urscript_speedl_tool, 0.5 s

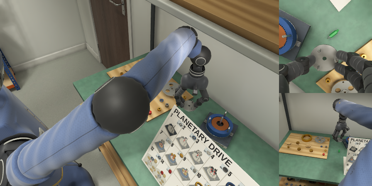R 217 722 651, -1 100 1, -98 -1 22, 41, tips 0 -32 176, 15 32 178, -15 31 178. Base. Camera 844, -1 71 71, 100 2 0

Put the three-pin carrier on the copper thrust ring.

speedl(in_tool([0.049, -0.179, -0.041, 0.01, 0.01, -0.11]), a=5)
rq_move(211)
set_thumb([0.000, 0.000, 0.000])
set_index([0.000, 0.000, 0.000])
set_middle([0.000, 0.000, 0.000])
set_base([0.000, 0.000, 0.000])
